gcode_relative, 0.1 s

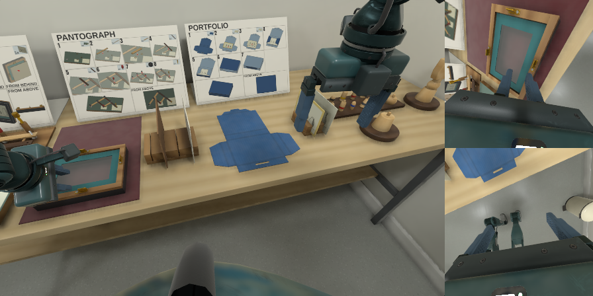R 392 -234 256, 0 0 -100, 0 -100 0, 110. L 451 335 81, 53 9 -85, -83 -18 -53, 28. Base. Camera 110 -8 488, 71 -7 -70, -10 -99 0

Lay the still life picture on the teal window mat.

T2 G91 G1 X6.7 Y-11.8 Z7.7 A-1.2 B1.0 C3.5 S27.8
